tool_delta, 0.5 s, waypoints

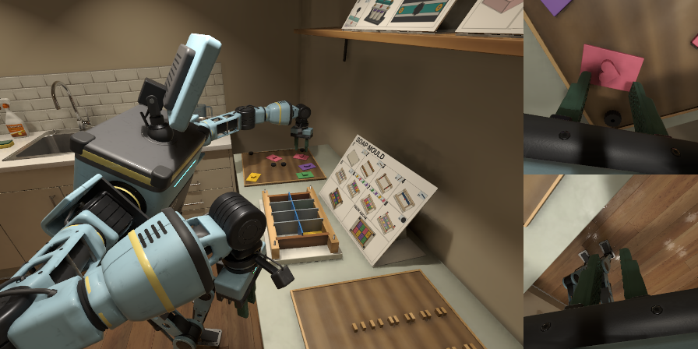R -51 473 328, 0 100 0, -38 0 -92, 22. L 191 614 1352, 0 100 0, -89 0 47, 45. Base. Camera 674, -2 49 87, 100 4 0

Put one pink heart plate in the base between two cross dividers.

R500500500500500500500 L500498534499500501500
